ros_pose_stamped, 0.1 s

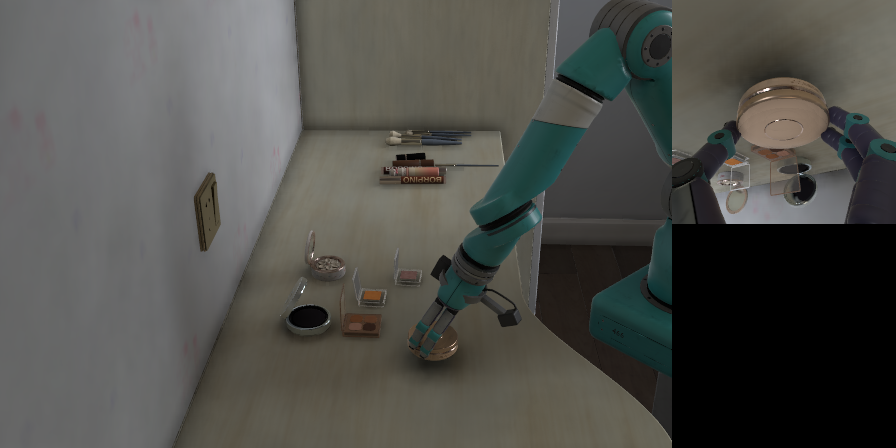R 418 -182 44, 18 -37 -91, 94 35 5, 64, tips 0 -40 122, 10 39 123, -10 37 123. Camera 1127 541 750, -53 -71 -46, -78 62 -4
pose: {position: {x: 0.4176, y: -0.1819, z: 0.0436}, orientation: {x: 0.563, y: 0.799, z: -0.101, w: 0.186}}
gripper: {position: 0.0637}
thumb: {thumb_x: 0.0000, thumb_y: -0.0403, thumb_z: 0.1223}
index: {index_x: 0.0097, index_y: 0.0389, index_z: 0.1232}
middle: {middle_x: -0.0097, middle_y: 0.0366, middle_z: 0.1234}

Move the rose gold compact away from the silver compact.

pose: {position: {x: 0.4166, y: -0.1816, z: 0.0296}, orientation: {x: 0.563, y: 0.799, z: -0.099, w: 0.186}}
gripper: {position: 0.0490}
thumb: {thumb_x: 0.0000, thumb_y: -0.0300, thumb_z: 0.1216}
index: {index_x: 0.0097, index_y: 0.0302, index_z: 0.1230}
middle: {middle_x: -0.0097, middle_y: 0.0291, middle_z: 0.1231}
